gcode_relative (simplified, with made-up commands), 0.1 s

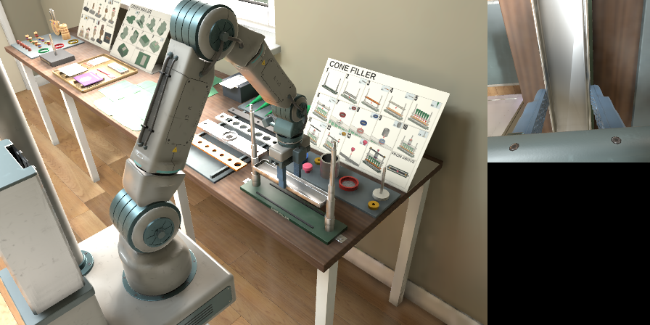R 491 10 108, 0 0 -100, 100 2 0, 49. Base. Camera -185 -634 832, 51 64 -58, 74 -66 -7

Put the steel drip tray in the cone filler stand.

G91 G1 X0.3 Y0.0 Z-7.0 A0.0 B0.0 C0.0 S39.3
